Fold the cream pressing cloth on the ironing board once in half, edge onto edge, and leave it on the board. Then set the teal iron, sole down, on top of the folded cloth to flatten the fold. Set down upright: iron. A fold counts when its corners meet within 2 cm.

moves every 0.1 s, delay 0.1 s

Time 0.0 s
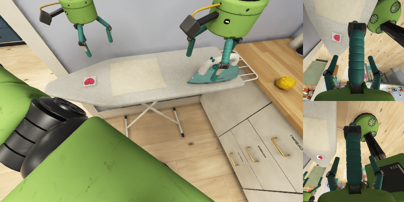C556 R535549320500600500583500444102e580507268 L447561356500600500583500445102e397516308

hold
R500503500 L500503500
R500509500e500509500 L500509500e500509500
R500518500e500518500 L500518500e500518500
R500527500e500526500 L500527500e500526500
R500533501e501530501 L500533501e499531500
R500533500e501530501 L500533500e499530500
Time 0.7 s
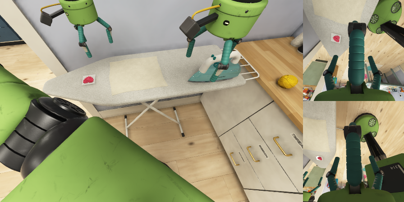C556 R535550320500600500583500445102e580508268 L447561356500600500583500445102e397518308

R500531500e501529500 L500531500e499530500
R500527500e500528500 L500527500e500528500
R500524500e499526500 L500524500e501526500
R500518500e498522499 L500518500e502521500
hold
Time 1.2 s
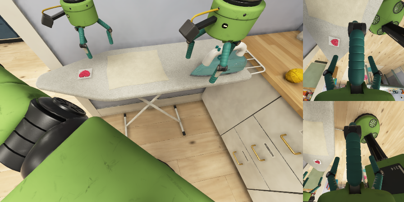C556 R535551320500600500583500444102e580508268 L447562356500600500583500445102e397518308

hold
hold
hold
hold
hold
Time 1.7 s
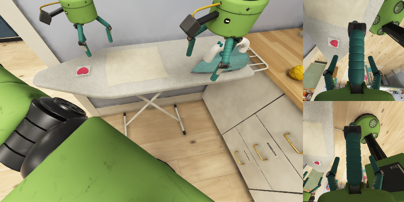C556 R535549320500600500583500445102e580507268 L447561356500600500583500445102e397516308

R496502509502500503493 L500502499499502501493
R491504518504501505480 L501503497498505501480
R485510531507502509500 L501507496496508502500
R480516541509502511484 L502511495495510502481
R476525548511502513500 L502517494495512503500
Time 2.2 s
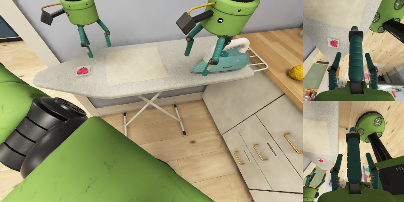C556 R531552328492599506582510444073e578510271 L447562355498600497579499439073e398516310

R474531551511502514486 L502522493495512503486
R474537551511502514500 L502526493495512502500
R475540550511502514486 L502529493494511502486
R476544548511502513500 L502531494494511502500
R477546546511502513492 L502533494494512502492
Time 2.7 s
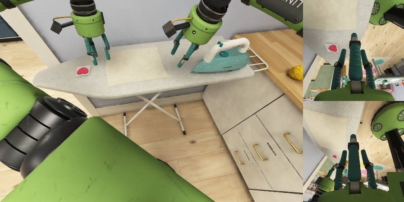C556 R521566348473594520576534445047e574523279 L448573352494599490568497427047e399520313

R479548544511503514500 L502535494494512501500
R480549541512503515500 L502537494494513501500
R482547535512503516500 L501536495494512501500
R486542528512502515500 L501534496494512501500
R491533518510502513500 L501527497495510501500
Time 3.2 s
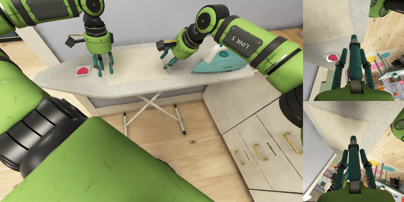C556 R512586364456583535565556449041e571541283 L448587350489598482554491416041e400526317

R495523510508501510500 L500520498496508501500
R498513504505501506500 L500512499
L500505500499502500500
hold
R500501500
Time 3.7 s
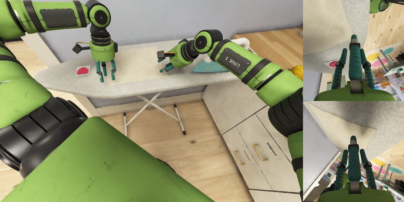C556 R511592367449576541559565452041e573548282 L448593350487597480548488413041e401527319

L500500500
hold
R499504501 L500504501
R498510501 L500510503
R496516502 L500515504
R497518502 L500518504
R497517501 L500517503500501500500
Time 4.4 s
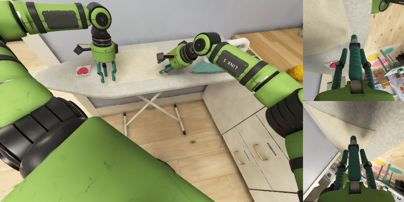C556 R510595367449576541559565452041e572550282 L449596351487597479548488413041e402528320

R499514500 L500514502
R499510500 L500510501
hold
hold
hold
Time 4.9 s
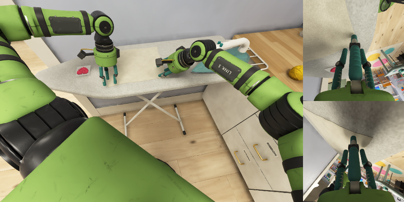C556 R510600368449576541559566452041e571553282 L448601351487597479547488413041e402528321

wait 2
R500501500
R500502500 L500502500
R500504500 L500504500
R500505500 L500505500
R500505500 L500505500
R500505500 L500505500
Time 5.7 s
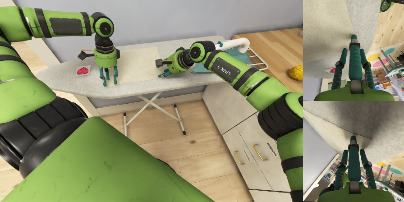C556 R510601368449576541559565452041e571553282 L448602351487597479547488413041e403529321

R500505500 L501505500
L500505500
R500505500500500500493 L501505500499500500490
R500505499 L502505501499500500490
R499506499499500500488 L503504502499500500490
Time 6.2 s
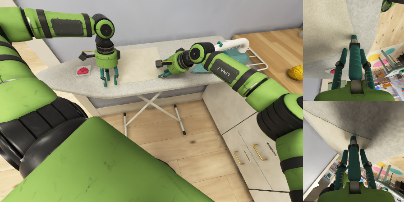C556 R510601368449575542558566453035e571554283 L449603352487597480547488413035e403528323

L503504503499500500493
R498505500499500500493 L503505504500500500490
R498505499 L503504504499500500492
R498505499500500500492 L503504503500500500490
R498505499 L503504503
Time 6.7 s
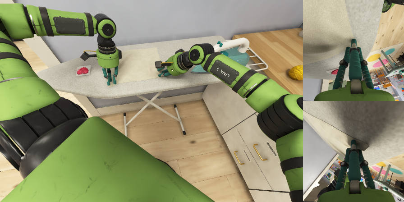C556 R509602367449575541558566452017e571554282 L450603353487597480547488413015e405526324

R498505499500500499487 L504504503500500500494
R497505499 L505505504499500500494
R497504499 L505504504
hold
L502503502
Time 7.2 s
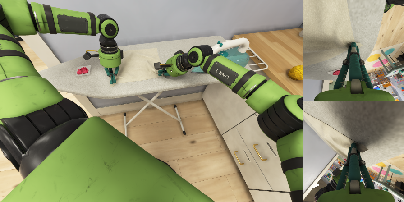C556 R508603367449575542558566453004e572554282 L452603354487597479547488413003e408524326

hold
hold
L501503501500500500508
hold
hold
hold
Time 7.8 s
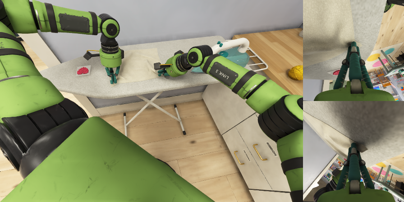C556 R508603366449575542558566453004e572554282 L452603354486597479547488413009e408524326

L500504501500500499495
L500504501500500499495
L500504501500500499495
hold
hold
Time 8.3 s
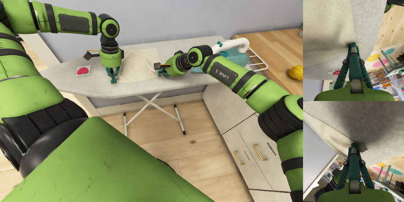C556 R508603366449575542558566453004e572554282 L452603354487597480547488413002e408525325

hold
L500504501
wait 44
L500503501
hold
hold
L500504501500500500508
hold
hold
hold
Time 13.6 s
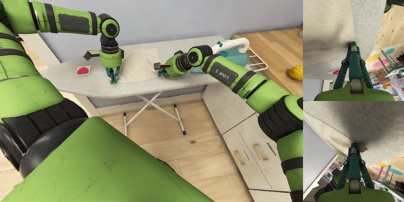C556 R508603366449575542558566453004e572554282 L452603354487597480547488413009e408524326

L500504501500500500490
hold
hold
L499504501
hold
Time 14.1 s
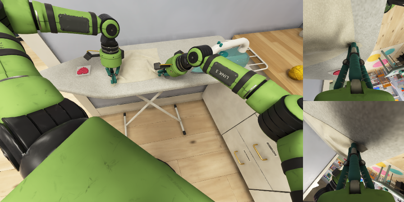C556 R508603366449575542558566453004e572554282 L452603354487597480547488413002e408524326

hold
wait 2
L498503500499500500512
L498502498499500500526
L497501497
L496502495499500500521
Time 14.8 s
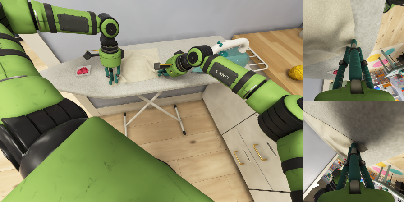C556 R508603366449575542558566453004e572554282 L452603354487597480547488413027e407525325

L495500494498500501500
L495497495497500502511
L496490496492500505500
L497483498488499508500
L500479501485499510500
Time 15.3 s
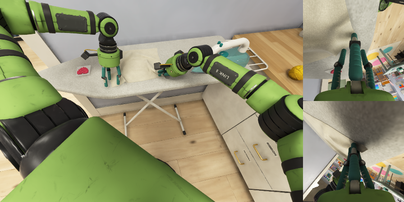C556 R508603366449575542558566453004e572554282 L451600351483595473548484414049e409523326

L501480502484499510500
L502486502488500507500
L501493501
hold
hold
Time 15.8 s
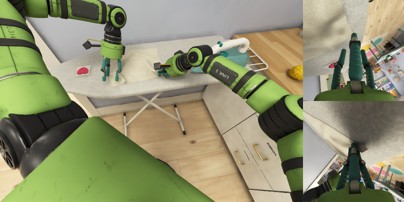C556 R508603366449575542558566453004e572554282 L451594351475588460550476417049e418517330

hold
hold
hold
hold
L499502502
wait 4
L502502501500498500497
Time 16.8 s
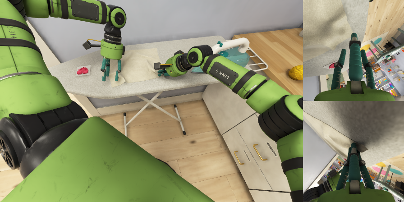C556 R508603366449575542558566453004e572554282 L451595352475588460550476417049e418517331

L503503502500496500500
L505507503500493500500
L506510503500492500500
L505513502500493500500
L504513502501494500500
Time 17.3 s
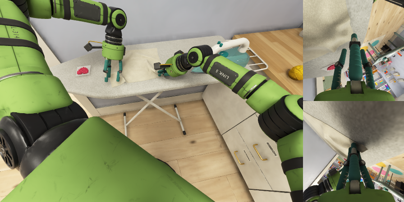C556 R508603366449575542558566453004e572554282 L452597352478588458557476421046e420518332

L502511501500495500500
L502509501500496499500
L501506501
hold
hold
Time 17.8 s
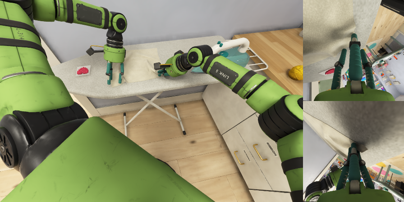C556 R508603366449575542558566453004e572554282 L453601352481588457561476424046e420519333

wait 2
L500502501
L500503501
L500505501
L500505501
L499505501
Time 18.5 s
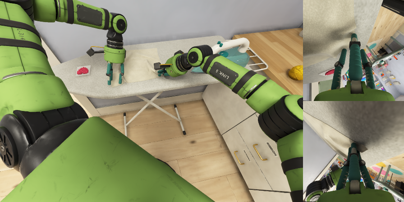C556 R508603366449575542558566453004e572554282 L453601353481588457561476424046e420520333

L499506501
L499505501
L500505501500500500490
L500505502500499500490
L501505502500500500490
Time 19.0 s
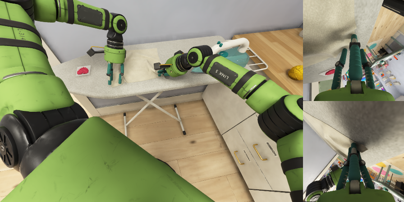C556 R508603366449575542558566453004e572554282 L453602353481589458561477424037e420520333

L501504503
L501505503499500500490
L501505504
L501504503499500500493
L502504503500500500500
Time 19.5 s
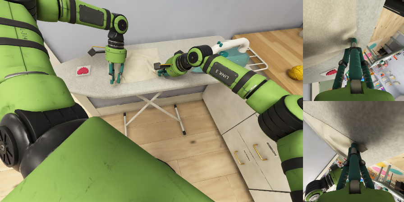C556 R508603366449575542558566453004e572554282 L454602354481588457561476424019e422520334

L502504503500500500492
L502505503
L502504503500500500494
L502505504500500500494
L503504504
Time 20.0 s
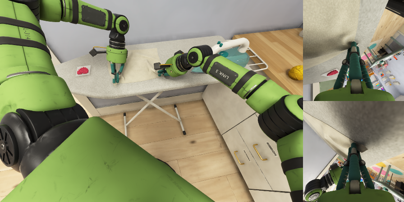C556 R508603366449575542558566453004e572554282 L455603354481588457561477424005e423520335

hold
hold
L501504502500500499490
hold
hold
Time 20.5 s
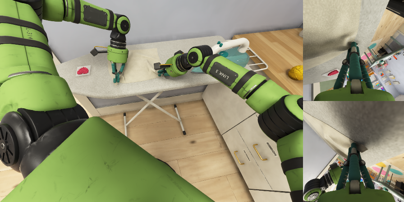C556 R508603366449575542558566453004e572554282 L455603355481588457561476424004e424520335

R499496501 L501496502501500499500
R500487500498499500500 L501487501502500499500
R502472499 L503472499503501498500
R506458496 L506460495504502498500
R512449492 L511450491505503498500
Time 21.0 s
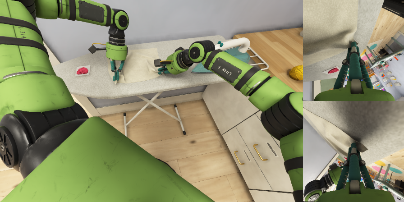C556 R509596365449576540559565452004e573550281 L456596354482590460560477423004e421517331

R517445489 L515446487505503498500
R522444488 L519445485505503497500
R524445486 L522445484505503497500
R526446484 L524446482505504497500
R528446483 L525447481505504497500
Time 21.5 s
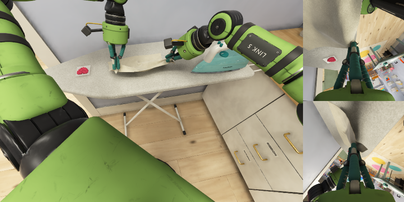C556 R517573361449576541559565452004e582538277 L464574349484593468555482419004e418508325

R529446483 L526447481505504497500
R528447484 L525448482505504497500
R523450487 L521451486505504497500
R517456490 L516456489505504497500
R511464495 L510464494504503498500
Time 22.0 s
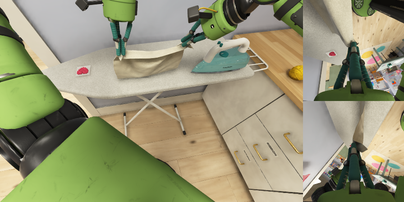C556 R528552355449576540559565452004e588528272 L473553342486596477550486414004e421498320

R505472499 L505473498503502498500
R501484504502502500500 L501484503502501499500
R498493509504503500500 L498494509
R497503516507506500500 L496503516
R496509523509507500500 L495509523
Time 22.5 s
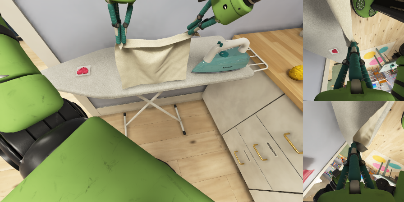C556 R529545356450574544557567453004e587525272 L474546343488597480548488413004e422496318

R494516529511509500500 L494516530
R492521534513510500500 L493522535
R491526536513510500500 L492527537
R491529537513509501500 L491530538
R492532537513508501500 L491531537
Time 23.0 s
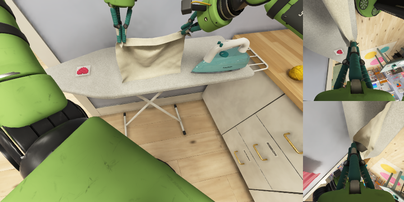C556 R526554370457566562551574457004e585530275 L471554357487597479548488413004e425500324

R492533536513508502500e488517510 L492533536
R493534535512508502500e486518510 L492534535
R492534535512508502500 L492534535
R493535534512508502500 L492534535
R492535534512508502500 L492534534
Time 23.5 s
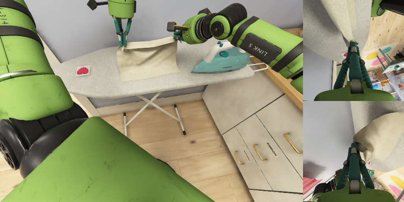C556 R523567384463553576545582465004e578538280 L468568372487597479548487413004e430506331

R493536534512507502500 L492535534
R493535533513507502500 L493535533
R494532530512507502500 L493532530
R494528526511506502500 L494528526
R495522520509505502500 L495521520
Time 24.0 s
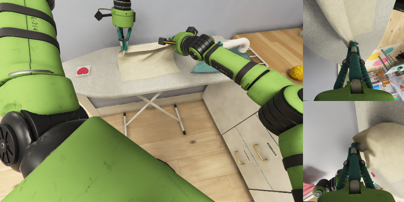C556 R520581397469538587539589475004e566551284 L465582385487597479548488413004e437514337

R497516515508504502500 L497515514
R499510508 L499508508
R500505504 L500504504
hold
hold
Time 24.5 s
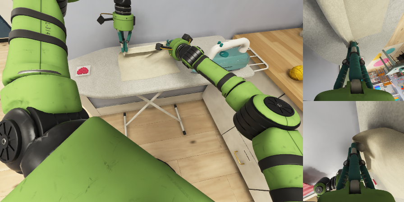C556 R519585401472531591537591480004e560558284 L464586389488597480548488413004e439517339

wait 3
L500499499
hold
L500499499
hold
hold
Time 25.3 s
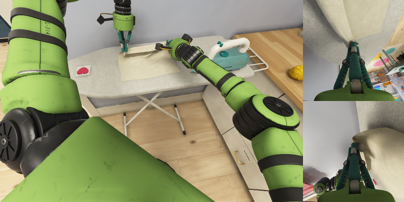C556 R519585401472531591537591480004e560558284 L464585388487597480548488413004e439517339

R502501495498499499500 L502501495499500500500
R503502490496498499500 L503502489499500501500
R504503482493496498500 L504503481498500501500
R505505476490495498500 L505504475497501502500
R507506470488494497500 L505505470496500502500
R508508467486493497500 L505507466495500503500
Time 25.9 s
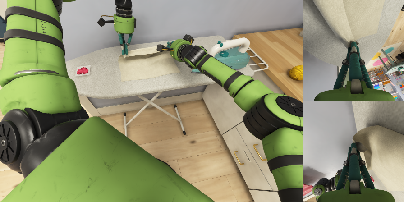C556 R520586395469539587540588475004e569553283 L465586382486596478548487413004e436515338

R508509465486492497500 L505508465495500503500
R508509466485491497500 L505509465495500503500
R507510468486491498500 L504509466495500503500
R507511471486490498500 L503510468494500503500
R505513474486490498500 L502511472494500503500
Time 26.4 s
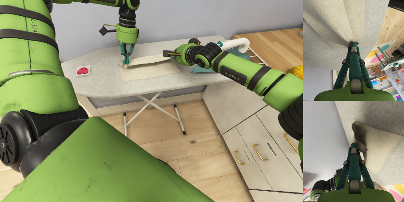C556 R524590382462556574547580463004e579546279 L468590368482594471549483414004e433514336

R505513478486490498500 L502513476494500503500
R504515483486490499500 L501515481495500503500
R503516488486490499500 L500517485495500503500
R502517494488491500500 L499517491496500503500
R501516498490492500500 L498516496496500502500
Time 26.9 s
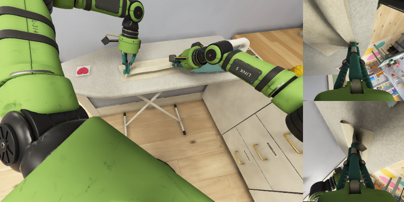C556 R525596374454570555554571456004e579550279 L468596359478591464549479416004e434516337

R501515501492493500500 L498514500497500502500
R500512503493495500500 L498512502497501502500
R500510504494496500500 L498510504
R500508504496497500500 L498508504
L498505503499500501500
